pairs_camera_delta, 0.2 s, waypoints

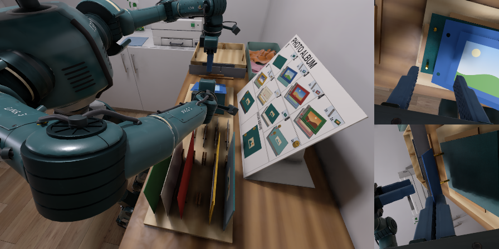R 77 -121 616, 18 -40 90, -5 91 41, 2. L 95 -249 710, 2 70 71, -19 70 -69, 50. Base. Camera 1316, -2 -71 -71

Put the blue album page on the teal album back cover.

R: position x=+1 y=-4 z=+4 rotation rx=+0.1 ry=+0.0 rz=+0.0 grip=-2 | base forward=+0 left=+0 turn_left=+0.0
